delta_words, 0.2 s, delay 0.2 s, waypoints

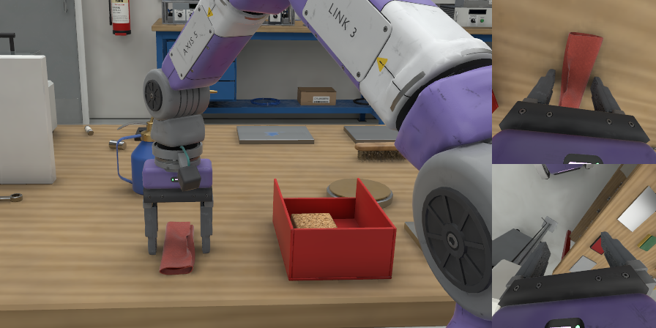R 560 39 559, 0 100 0, -75 0 66, 94. L -91 381 793, 0 100 0, -100 0 -9, 66. Camera 1273, 1 31 95, 100 -2 0

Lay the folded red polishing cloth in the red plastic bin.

R right 0 L down 2 ccw 1 close 42
